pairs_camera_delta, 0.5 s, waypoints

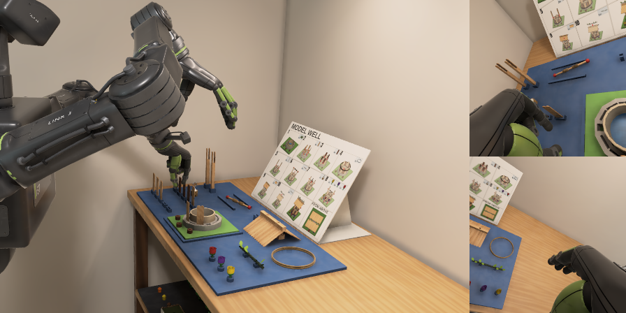R -69 -73 1052, -4 96 26, 99 0 16, 96, tips 15 -12 123, 21 106 124, 4 106 125, -13 107 122, -28 104 102. L -166 76 1513, -3 96 29, -52 23 -82, 11, tips 15 -28 124, 15 -65 125, 6 -43 74, -10 -41 66, -21 -39 60. Base. Camera 601, 4 -96 -26

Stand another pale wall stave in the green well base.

R: position x=+0 y=+0 z=+0 rotation rx=+0.0 ry=+0.0 rz=+0.0 thumb thumb_x=+0 thumb_y=+0 thumb_z=+0 | L: position x=-71 y=-23 z=+115 rotation rx=-2.6 ry=+30.8 rz=+9.6 thumb thumb_x=+0 thumb_y=+0 thumb_z=+0 index index_x=+0 index_y=+0 index_z=+0 middle middle_x=+0 middle_y=+0 middle_z=+0 ring ring_x=+0 ring_y=+0 ring_z=+0 little little_x=+0 little_y=+0 little_z=+0 | base forward=+0 left=+0 turn_left=+0.0
